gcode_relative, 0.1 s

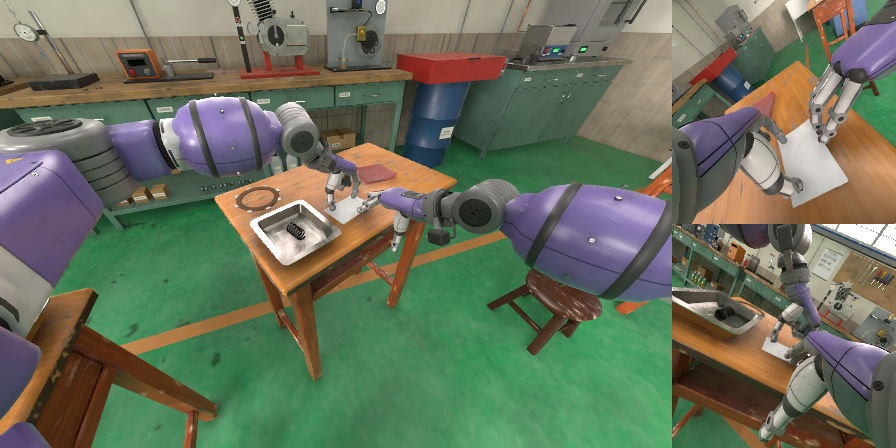R 599 111 753, 7 35 -94, 45 83 34, 96, tips 15 -12 123, 21 106 124, 3 103 126, -12 106 122. L 649 223 765, 1 -1 -100, -94 33 -2, 38, tips 18 -11 124, 21 -84 125, 6 -44 74, -10 -41 66. Head 25 42. Camera 219 36 1097, 68 32 -66, 43 -90 0

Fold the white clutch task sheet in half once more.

T1 G91 G1 X0.8 Y-0.7 Z-5.1
T2 G91 G1 X0.0 Y0.0 Z0.0 A0.0 B0.0 C0.0 S38.5
